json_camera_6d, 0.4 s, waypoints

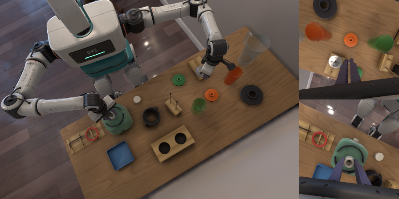R -204 87 975, 11 30 95, 70 -70 14, 35. L 301 -127 959, 11 30 95, -52 83 -20, 8. Base. Camera 1067, -11 -31 -95
{"right": {"position": [-0.204, 0.087, 0.975], "rotation": [-0.704, -0.648, 0.291, 0.702, -0.698, 0.140], "gripper": 0.035}, "left": {"position": [0.301, -0.127, 0.959], "rotation": [0.845, 0.472, -0.253, -0.523, 0.828, -0.201], "gripper": 0.008}, "base": [0.000, 0.000, 0.000]}

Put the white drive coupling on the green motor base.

{"right": {"position": [-0.204, 0.089, 0.982], "rotation": [-0.704, -0.648, 0.291, 0.701, -0.699, 0.140], "gripper": 0.025}, "left": {"position": [0.301, -0.127, 0.959], "rotation": [0.845, 0.472, -0.253, -0.523, 0.828, -0.201], "gripper": 0.005}, "base": [0.000, 0.000, 0.000]}
